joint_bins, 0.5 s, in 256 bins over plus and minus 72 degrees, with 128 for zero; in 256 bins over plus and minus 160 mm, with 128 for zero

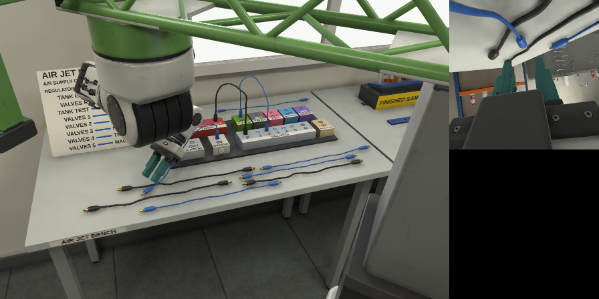R joints 25 77 123 74 -88 -107 -3, 582 -259 54, 15 77 -61, -98 19 0, 29. Torso joints 486. Base. Camera -5 390 755, 37 -73 -57, -88 -47 2

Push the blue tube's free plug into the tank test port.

128 123 129 123 131 131 130 64 128 128 128 128
